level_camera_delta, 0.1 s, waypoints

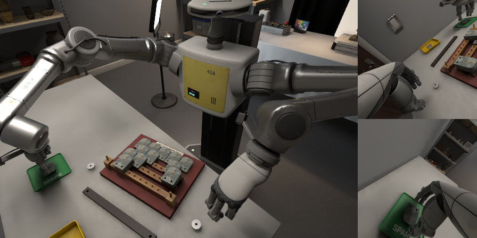R -481 546 436, -2 100 0, -68 -1 74, 63, tips 12 11 134, 26 90 136, 7 91 135, -11 43 71. L 92 462 240, 0 100 0, 79 0 61, 35, tips 14 -25 134, 25 -76 135, 7 -77 135, -11 -43 71. Base. Camera 589, -2 64 77, 100 4 0

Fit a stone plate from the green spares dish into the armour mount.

R499509501500500500499t500500500i500499500m500499500r500500499 L501500500500500500501t500500499i500500500m500500499r500500500 B500500500
